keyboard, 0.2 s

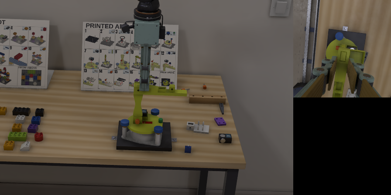R 20 773 1525, -1 100 0, 2 0 100, 26. Base. Camera 1813, 2 48 88, 100 -4 0

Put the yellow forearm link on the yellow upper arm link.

> z15
